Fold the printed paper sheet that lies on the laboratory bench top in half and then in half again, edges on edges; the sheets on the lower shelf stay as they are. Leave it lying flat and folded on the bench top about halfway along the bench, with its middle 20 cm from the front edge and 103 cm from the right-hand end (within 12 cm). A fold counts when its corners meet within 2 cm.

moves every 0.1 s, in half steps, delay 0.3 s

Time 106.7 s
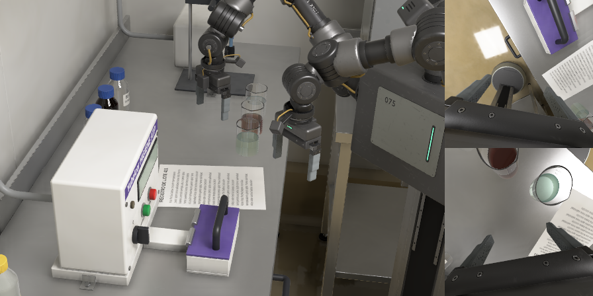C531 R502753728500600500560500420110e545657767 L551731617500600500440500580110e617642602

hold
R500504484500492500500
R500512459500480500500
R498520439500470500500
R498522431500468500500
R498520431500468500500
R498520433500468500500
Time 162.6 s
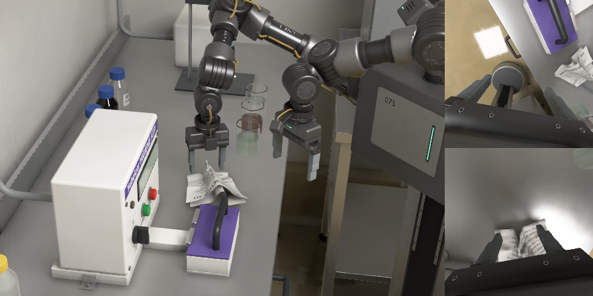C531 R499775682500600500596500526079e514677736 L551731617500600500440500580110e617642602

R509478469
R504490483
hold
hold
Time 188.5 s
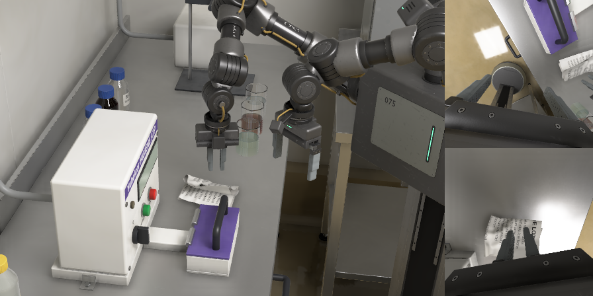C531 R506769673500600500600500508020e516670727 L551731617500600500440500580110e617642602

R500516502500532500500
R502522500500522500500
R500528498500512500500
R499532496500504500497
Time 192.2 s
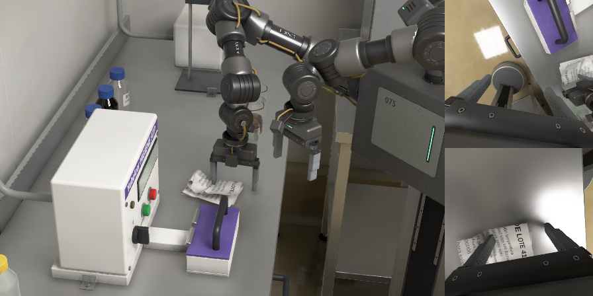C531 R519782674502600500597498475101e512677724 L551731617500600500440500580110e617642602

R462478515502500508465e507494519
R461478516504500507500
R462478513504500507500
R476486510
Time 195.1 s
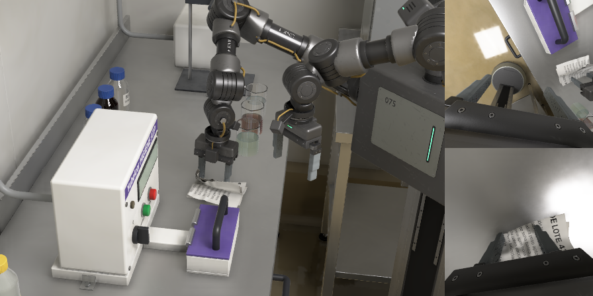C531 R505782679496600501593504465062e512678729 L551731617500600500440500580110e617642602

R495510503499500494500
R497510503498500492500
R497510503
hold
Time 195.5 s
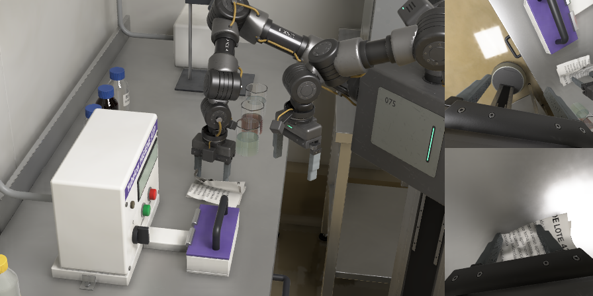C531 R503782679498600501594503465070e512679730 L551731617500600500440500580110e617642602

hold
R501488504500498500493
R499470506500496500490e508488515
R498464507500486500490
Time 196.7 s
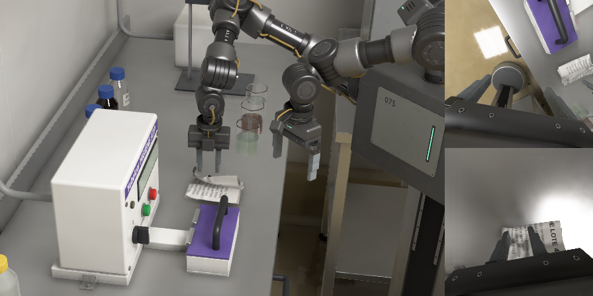C531 R500775681500600500600500497030e514675734 L551731617500600500440500580110e617642602

R492496502499458504500
R494498501499460504500
R496500501499460504500
R496502501499460504500e499506506
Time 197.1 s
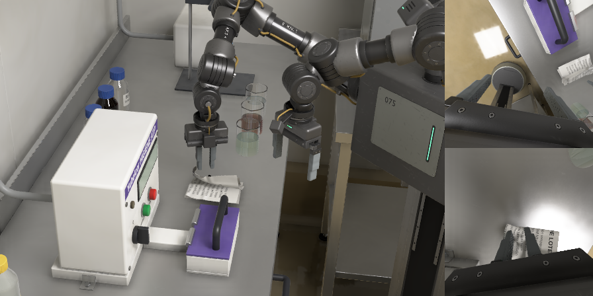C531 R498773682500600500596500527024e515674735 L551731617500600500440500580110e617642602

R498502499499460502496
R496502501497460503500
R496500501497460503495
R496500501497458505500
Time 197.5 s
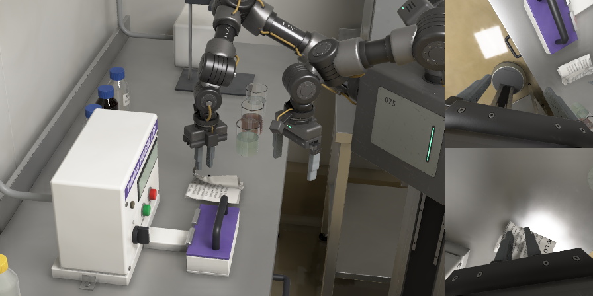C531 R497773682497600498585503553024e515673735 L551731617500600500440500580110e617642602

R496500499497458505500
R496502499497460503500
R496502499497460503497
R496502499496460501500
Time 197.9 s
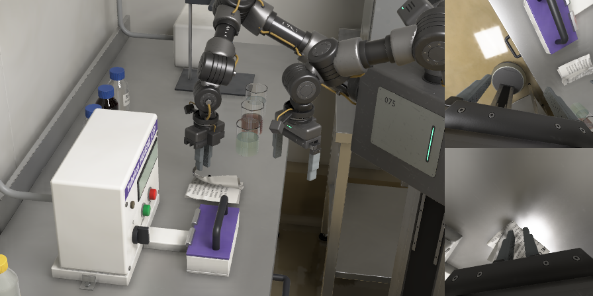C531 R497773683496600495566507575019e516674737 L551731617500600500440500580110e617642602

R496500501496462501500
R498500500498476500500
hold
hold
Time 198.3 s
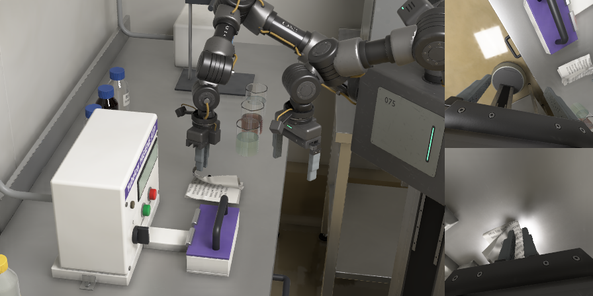C531 R496774682496600491542509590016e516674739 L551731617500600500440500580110e617642602

hold
R495514487498488500500
R490526476496476501500
R488532476498476500500
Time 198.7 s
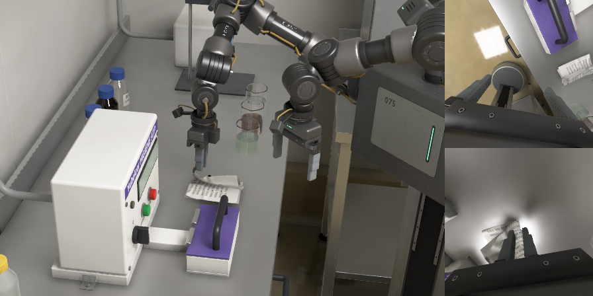C531 R495774682497600491535510593016e516674740 L551731617500600500440500580110e617642602

R492528485499486502500
R496526493
R501524498500498500507
R501514498502500500500
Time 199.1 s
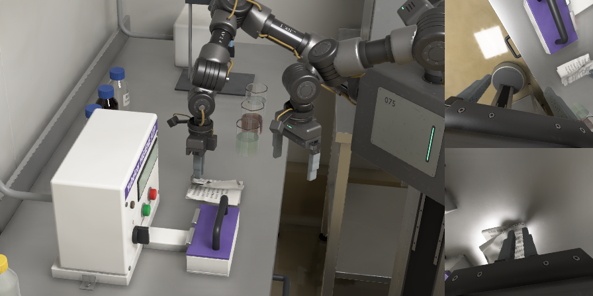C531 R494779679498599489523511597016e514676737 L551731617500600500440500580110e617642602

R499506494504500499515
R498506490506500499500
R498506490506500499507
R498504490
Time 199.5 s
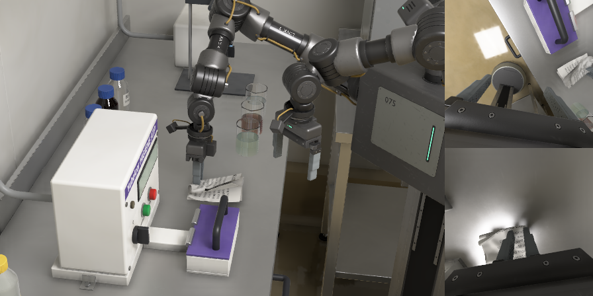C531 R493782678497599489521511597027e513678734 L551731618500600500440500580110e617642602

R498504492502500500507
R498506492
R498506492501500498508
R498504492501502498500
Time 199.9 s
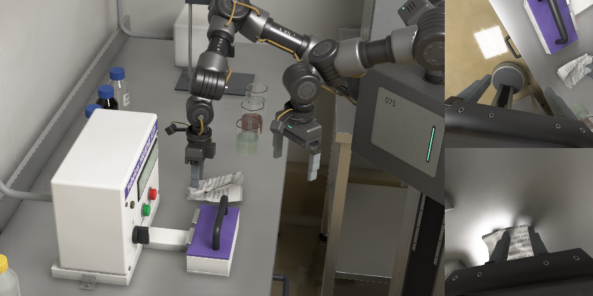C531 R493782676498600493521508597038e512677730 L551731617500600500440500580110e617642602

R498506492502502500507
R498506492
R498504492500500500507
R496504491
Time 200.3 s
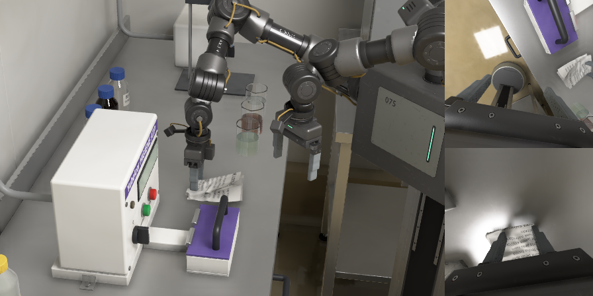C531 R493782674499600494521506597059e512677727 L551731617500600500440500580110e617642602

R496506493500500500508
R498504492
R498506492502500500500
R499510494506500499500
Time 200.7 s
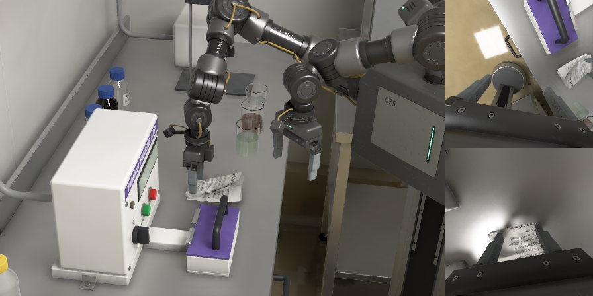C531 R492782672499600495521506598073e512677724 L551731617500600500440500580110e617642602

R499514496510500498500
R500514498
hold
hold
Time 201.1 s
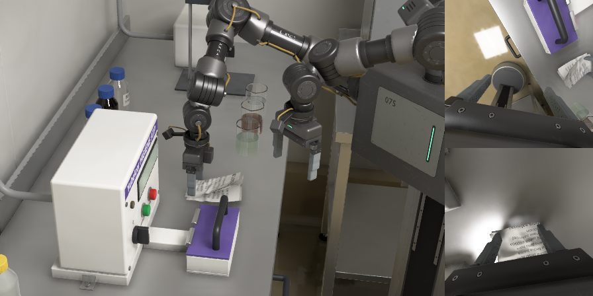C531 R492782671499600498521502598075e511677721 L551731618500600500440500580110e617642602

hold
hold
hold
hold
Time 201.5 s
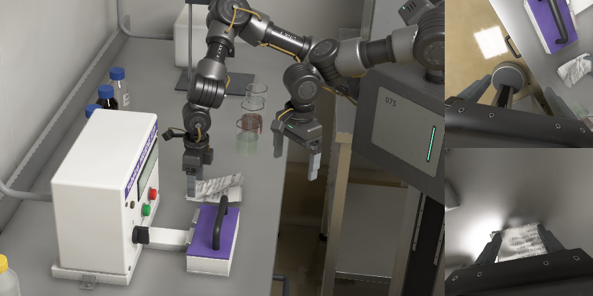C531 R492783671499600500521500598074e511677718 L551731617500600500440500580110e617642602

hold
R500512502500500498492
hold
hold
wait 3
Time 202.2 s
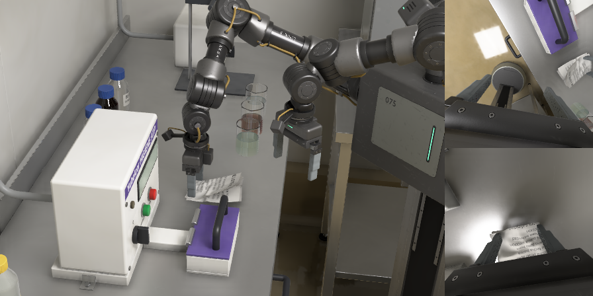C531 R492783671500600500521500598068e511677718 L551731617500600500440500580110e617642602

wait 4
R500512502500502500500 L494500508506486501491
R500512502500504500500 L488500517513472503482
R500512502500506498500 L483502525517464504500
R503512503500508498500 L484504527517464504489
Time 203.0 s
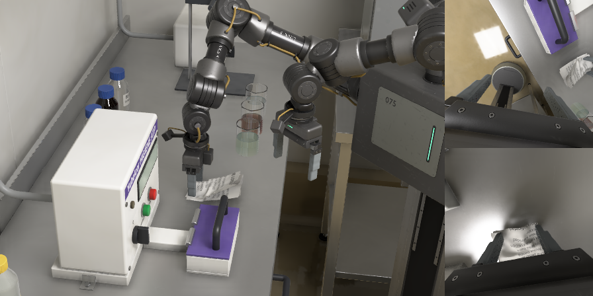C531 R492783671500600500521500598067e511677718 L551731617500600500440500580110e617642602

R503512503500510498500 L482504529517464504500
R503512505500512500503 L481508533517464502491
R503512505500512500500e494514510 L478510536517464502500
R505512505500514498505 L476512537517464504492
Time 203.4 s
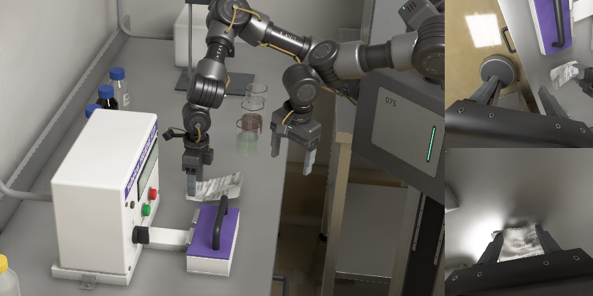C531 R492783671500600500524500597067e511677718 L549731622496599510424491564083e616644595

R505512505500514498500 L476514537517464504500
R505512505500514500500 L476518537517464504491
R505512505500512500500 L474518539517464504500
R505512505500512498500 L475520541517466504491
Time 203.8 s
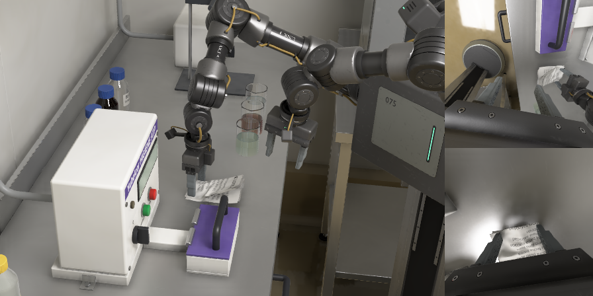C531 R493783671500600500532500595072e511678720 L545733629490598520411483541066e613648589

R506512507500512498500 L473522541517466504500
R504512507500510498503 L473524541517464504491
R503512505500506500503 L473526541517464504500
R503512503500506500500 L473528541517464504491
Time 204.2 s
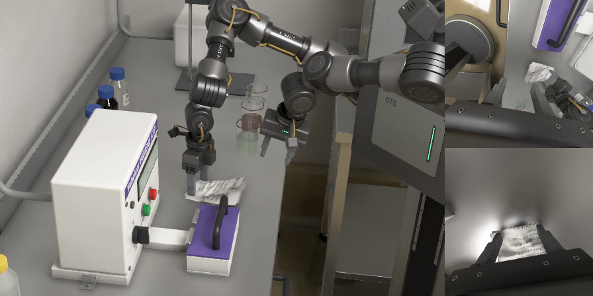C531 R494783671500600500539500592072e511678720 L541736637482594528404477515049e609654585

L472530540517464504500
R501512504500502498500 L472532540517464504492
L472532538515464505500
L472532538515464505493
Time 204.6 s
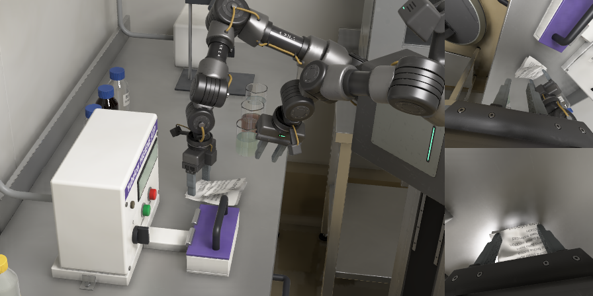C531 R494783672499600500543500590074e511678721 L536741644473591533404475491033e604661584

L474534539517464504500
L474534537517464504500
L475536535517464504500
L476534530517464504500
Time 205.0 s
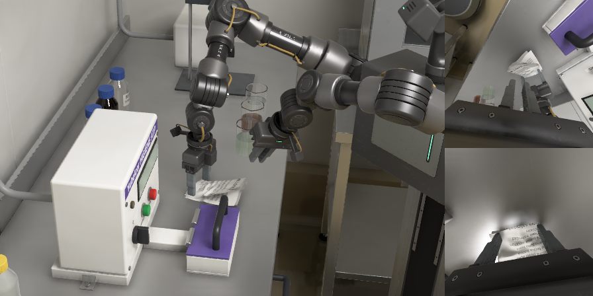C531 R494783672500600500544500590074e511678721 L531747652462586534410475464016e598668585

L478534530517464504500
L478534528515464505500e479530532
L480534527515466505500e481530533
L481532523515464505500
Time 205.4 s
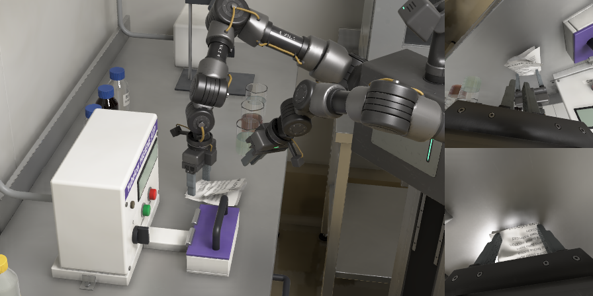C531 R494783672500600500544500590074e511678721 L525755660450580533425479437016e593676589

L482530519517464504500
L485526516515466505500e481540525
L490518511511478504500e487532513
Le495514503
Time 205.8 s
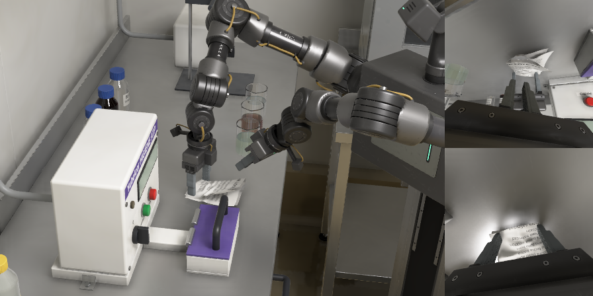C531 R494783672500600500544500590074e511678721 L521761665440575528444486419016e589683595

L498502500500498500500
hold
hold
L495522497498500500500
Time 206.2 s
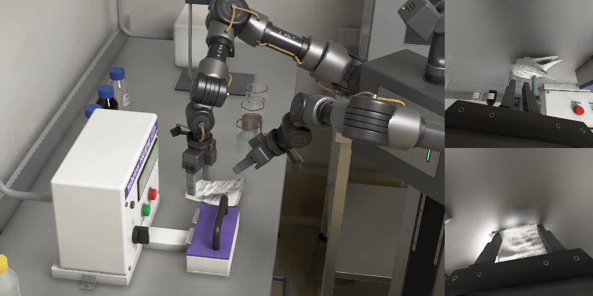C531 R494783672500600500544500590074e511678721 L520765667434571524458492410016e586688598

L494542493496500501500e490544492
L498552492e488562482
L502548491e490564476
L505542495e494548483
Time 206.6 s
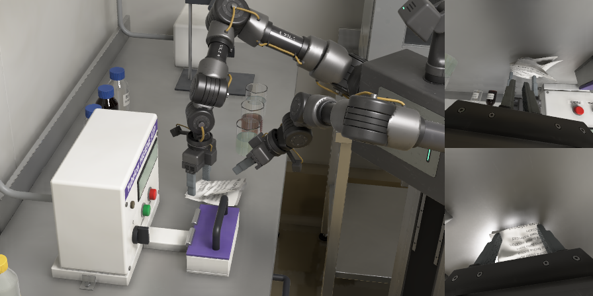C531 R494783672500600500544500590074e511678721 L519766667434571523458491410016e586689599

L505538497
L503532497
L501528498500500500509e496534493
L499518496496500501500e500530492
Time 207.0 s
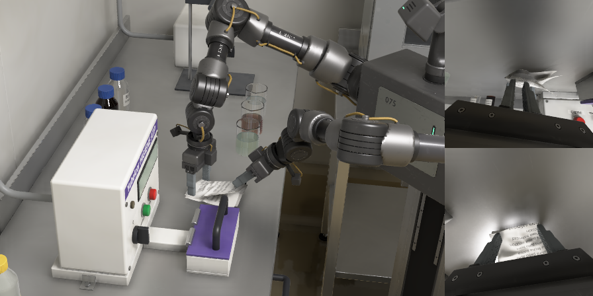C531 R494783672500600500544500590074e511678721 L520776666434571523458490410016e583701596

L496508491493500504518e501516496
L496504491496502501500e499510494
R499512502 L496506493501502498509e503508485
L493506489505500495500
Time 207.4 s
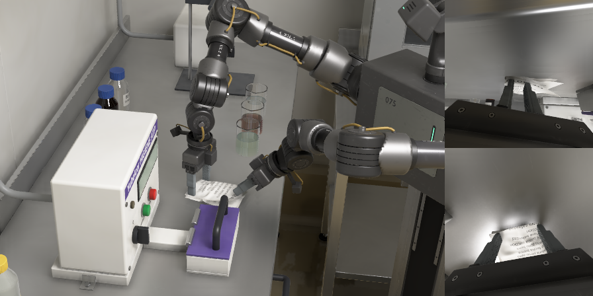C531 R494783672500600500544500590074e511678721 L521780665433571522458489410021e583706594

L496508491505500495509
L493506489503500497500
L496506491503502497509
L493506489
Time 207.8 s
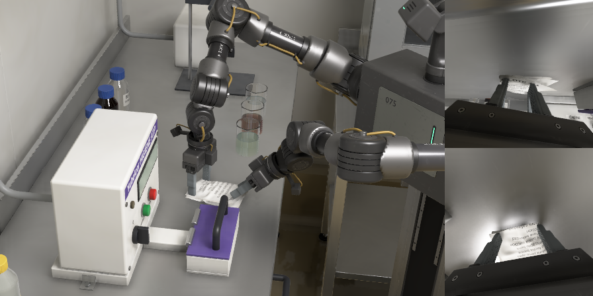C531 R495783672500600500544500590074e511678721 L520780663433571522458489410042e583708592

L496508491503502495500
L496512493507500494500
L497516495513500493500
L497516495
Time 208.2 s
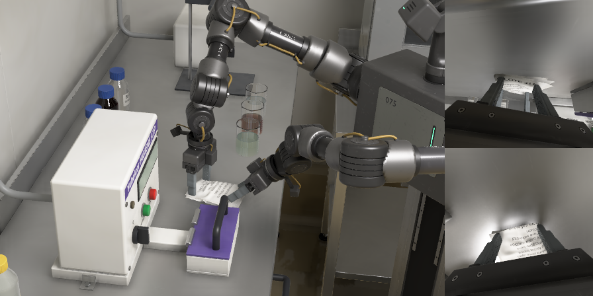C531 R495783672500600500544500590074e511678721 L519780661434571524458492410060e584709589

hold
hold
R499512502500500500490 L497512497499500496490
hold
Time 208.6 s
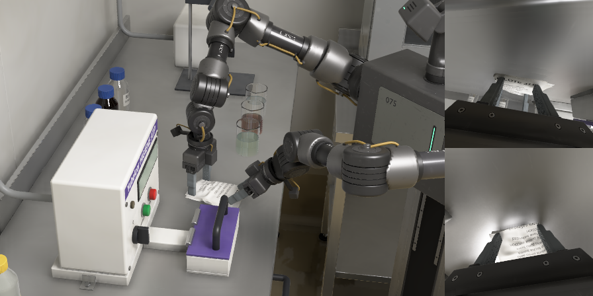C531 R495783672500600500544500590074e511678721 L518781661436571530458500409060e585711584

hold
hold
R497512503
hold
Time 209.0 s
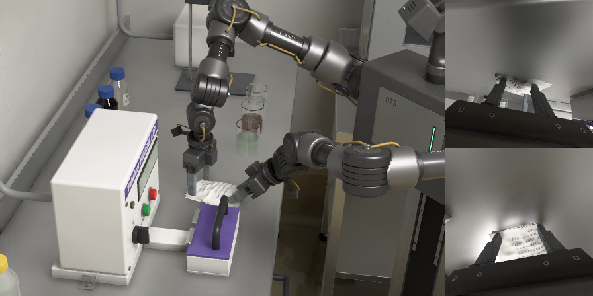C531 R495783672499600500544500590073e511678721 L518781660436571530458500409050e585711584

hold
R497512503500500498490 L498512500499500496490
R497512503500500498490
R497512503500500500490
L500514498500500498497
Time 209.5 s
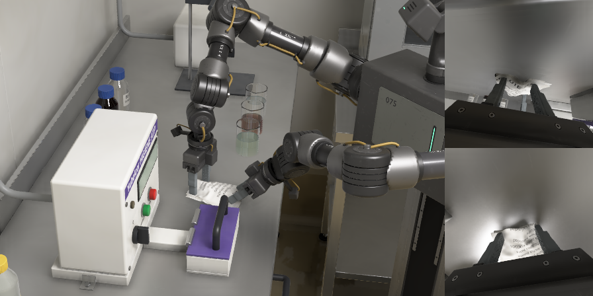C531 R495783672500600500544500590065e511678721 L518781660436571530458500409050e585711584

R497512503500502500497
hold
hold
hold
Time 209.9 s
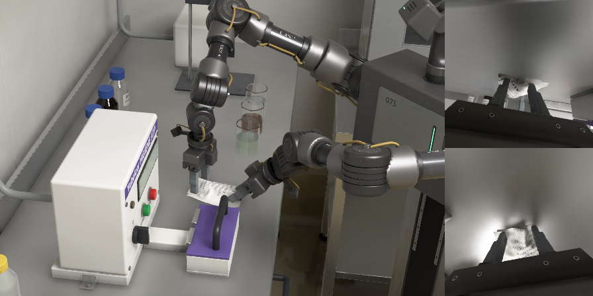C531 R495782672500600500544500590052e511678721 L518781660436571530458500409038e585711584

hold
R496502499 L496502499500500500500
hold
R498504500500500500500
hold
R500504502
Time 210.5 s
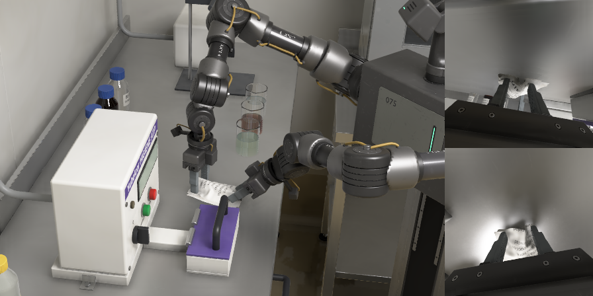C531 R495782672500600500545500590049e511678721 L518781660436570530458500409038e585711584

L500504500
R497508503 L502508500499500496500
R493514506500500500509 L504514501497500495508
R493514506 L504514501497500495500
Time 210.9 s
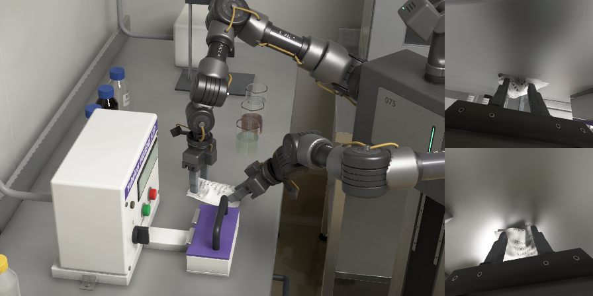C531 R495782672500600499544501590049e511678721 L518781660435570530458500409038e585711584

L504514499
R495516505502502500500
hold
R495514505
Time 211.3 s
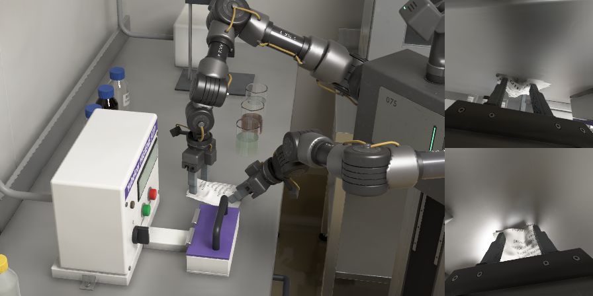C531 R494782672500600499544501590058e511678721 L518781660436571529458500409046e585711585

hold
hold
hold
hold
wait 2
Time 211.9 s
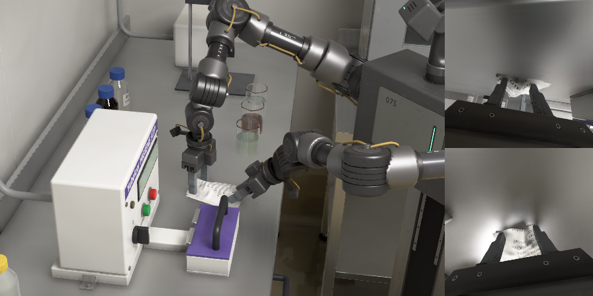C531 R494783672500600500545500589058e511678721 L518781660436571529458500409046e585711585

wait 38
R495514505500500502509 L502514500499500494508
hold
hold
hold
R495514505500502500508 L500514498499502496507
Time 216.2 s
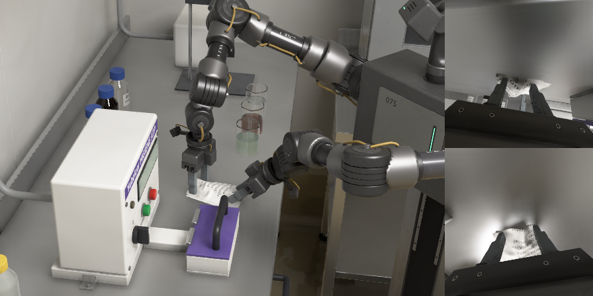C531 R494783672500600500544500590058e511678721 L518781660436571529458500409046e585711585

hold
hold
hold
R495514503500500500496 L500514498497500497495
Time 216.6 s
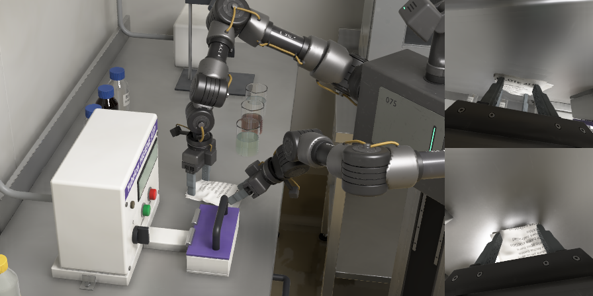C531 R494783672500600500544500590074e511678721 L519781661436571529458500409060e585711585

hold
R495514505500500500495 L500514498499500496500
hold
R495514503
hold
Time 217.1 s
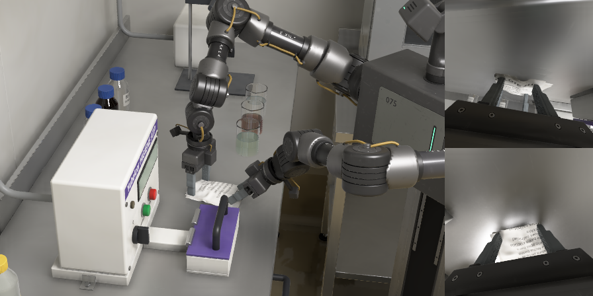C531 R494783672500600500544500590074e511678721 L519781661436571529458500409055e585711585

L500512498
R495510503 L500510498
R495506503 L500504498
R495496503 L500496498
R495484503 L500482498
R497468503 L503466497
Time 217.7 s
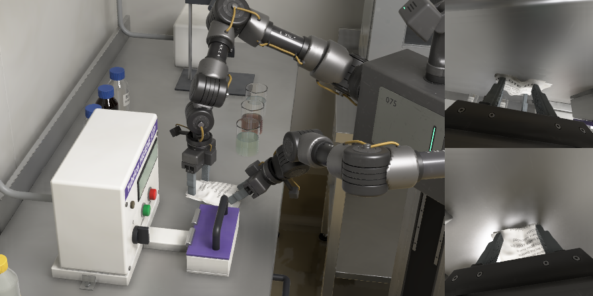C531 R494782672500600500544500590069e511678721 L519781661436571530458500409055e585711585

R499452502 L511452495
R497446503 L517448494
R494452501 L515452494
R496474501 L507474496
